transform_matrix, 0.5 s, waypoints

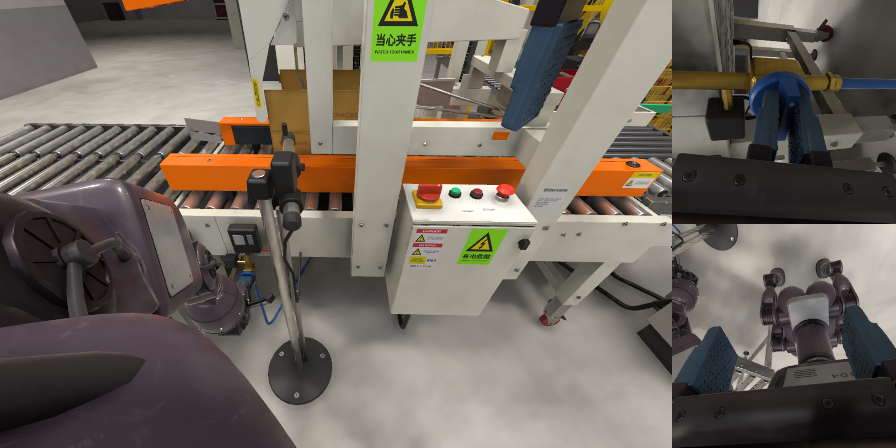R 508 54 1129, 0 0 -100, 0 -100 0, 94. L 473 685 417, 65 73 -21, -16 -14 -98, 13. Camera 303 61 1182, 52 54 -66, 72 -69 0
right matrix: 1.000 -0.002 0.002 0.508 -0.002 -1.000 -0.003 0.054 0.002 0.003 -1.000 1.129; gripper: 0.094
left matrix: 0.741 -0.162 0.652 0.473 -0.671 -0.137 0.729 0.685 -0.029 -0.977 -0.211 0.417; gripper: 0.013

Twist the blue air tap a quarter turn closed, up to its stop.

right matrix: 1.000 -0.002 0.003 0.508 -0.002 -1.000 -0.003 0.053 0.003 0.003 -1.000 1.129
left matrix: 0.757 -0.122 0.641 0.471 -0.652 -0.186 0.735 0.685 0.029 -0.975 -0.221 0.417; gripper: 0.034
